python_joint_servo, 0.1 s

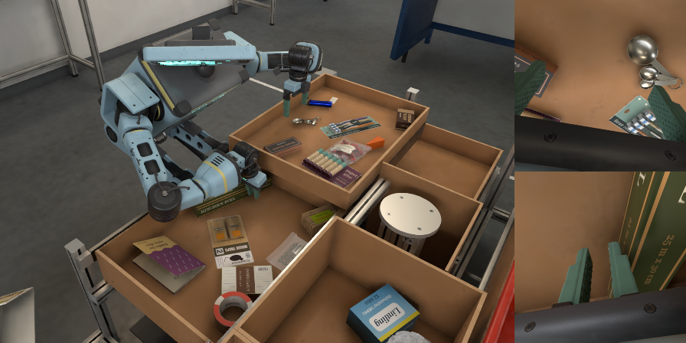R joints 112 28 -80 116 70 -84 -5, 489 -36 444, 0 22 -97, -100 1 1, 19. L joints 123 59 -50 133 103 -115 74, 447 269 649, 0 -1 -100, 0 100 -1, 110. Torso joints 20. Base. Camera 1177 -917 1451, -47 62 -63, 79 62 2
right.servo_j([1.950, 0.495, -1.402, 2.024, 1.215, -1.468, -0.088])
right.gripper.move(0.019)
left.servo_j([2.139, 1.036, -0.865, 2.318, 1.806, -2.002, 1.285])
left.gripper.move(0.110)
torso.move(0.020)
base.move(0.000, 0.000, 0.000)

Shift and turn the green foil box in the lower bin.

right.servo_j([1.949, 0.507, -1.429, 2.107, 1.196, -1.471, -0.012])
right.gripper.move(0.020)
left.servo_j([2.141, 1.035, -0.864, 2.318, 1.808, -2.004, 1.286])
torso.move(0.019)
